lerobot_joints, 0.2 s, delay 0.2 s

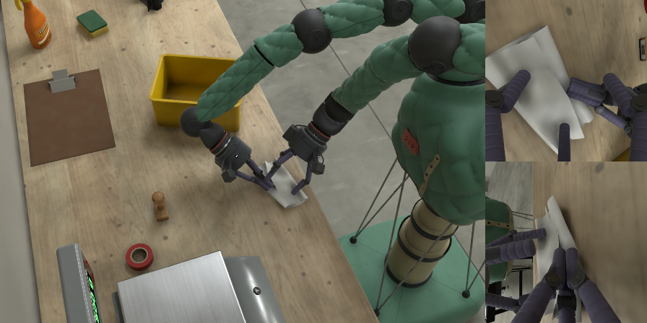R joints 9 80 9 38 15 92 68, 556 -79 16, -57 59 -57, 82 40 -40, 2. L joints -34 45 49 79 -110 50 57, 529 -76 28, 68 18 -71, 69 18 71, 87. Torso joints 355. Camera 860 617 1149, -19 -56 -81, -95 33 0
{"right_j1.pos": 9.4, "right_j2.pos": 80.1, "right_j3.pos": 8.7, "right_j4.pos": 38.4, "right_j5.pos": 15.2, "right_j6.pos": 92.4, "right_j7.pos": 68.3, "right_grip.pos": 2, "left_j1.pos": -34.3, "left_j2.pos": 44.7, "left_j3.pos": 49.2, "left_j4.pos": 78.6, "left_j5.pos": -109.5, "left_j6.pos": 50.0, "left_j7.pos": 56.9, "left_grip.pos": 85, "t1.pos": 355.1}

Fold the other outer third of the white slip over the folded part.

{"right_j1.pos": 9.4, "right_j2.pos": 80.0, "right_j3.pos": 8.9, "right_j4.pos": 38.6, "right_j5.pos": 15.0, "right_j6.pos": 92.0, "right_j7.pos": 68.3, "right_grip.pos": 0, "left_j1.pos": -34.5, "left_j2.pos": 42.7, "left_j3.pos": 49.3, "left_j4.pos": 80.2, "left_j5.pos": -110.1, "left_j6.pos": 49.4, "left_j7.pos": 56.2, "left_grip.pos": 85, "t1.pos": 354.9}
